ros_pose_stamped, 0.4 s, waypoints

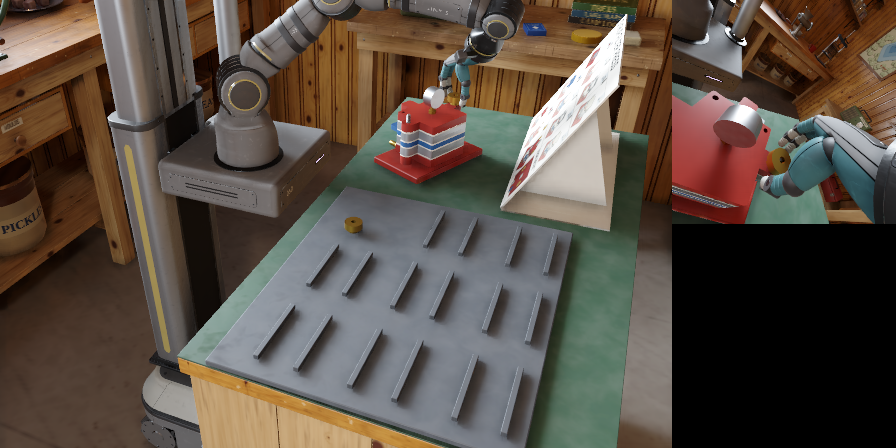R 459 169 124, 0 0 -100, -73 68 0, 45, tips 13 11 104, 18 68 105, 3 68 105. Base. Camera 728 -1112 657, -32 77 -55, 92 38 -1
pose: {position: {x: 0.4589, y: 0.1693, z: 0.1244}, orientation: {x: -0.399, y: 0.917, z: -0.001, w: 0.001}}
gripper: {position: 0.0447}
thumb: {thumb_x: 0.0126, thumb_y: 0.0106, thumb_z: 0.1043}
index: {index_x: 0.0178, index_y: 0.0680, index_z: 0.1051}
middle: {middle_x: 0.0035, middle_y: 0.0679, middle_z: 0.1051}
base: {forward: 0.0000, left: 0.0000, turn_left: 0.000}

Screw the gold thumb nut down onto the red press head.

pose: {position: {x: 0.4589, y: 0.1696, z: 0.1242}, orientation: {x: -0.426, y: 0.905, z: -0.001, w: 0.001}}
gripper: {position: 0.0433}
thumb: {thumb_x: 0.0126, thumb_y: 0.0131, thumb_z: 0.1043}
index: {index_x: 0.0178, index_y: 0.0655, index_z: 0.1051}
middle: {middle_x: 0.0035, middle_y: 0.0653, middle_z: 0.1051}
base: {forward: 0.0000, left: 0.0001, turn_left: 0.000}
